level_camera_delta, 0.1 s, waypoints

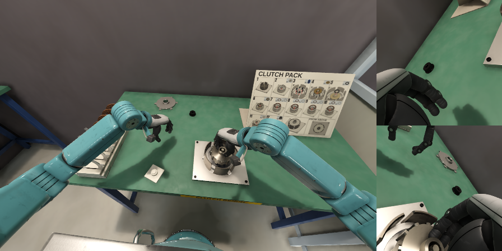R 134 452 285, 0 100 -1, -42 1 91, 24, tips 15 27 124, 24 65 125, 5 65 125. L -109 468 374, 1 100 2, -55 2 -83, 47, tips 15 -16 125, 24 -78 126, 7 -78 126. Base. Camera 546, 0 74 68, 100 0 0

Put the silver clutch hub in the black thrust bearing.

R500510500501500500486t503526491i498486496m500488495 L500500500500500500501t500501500i500500500 B500500500
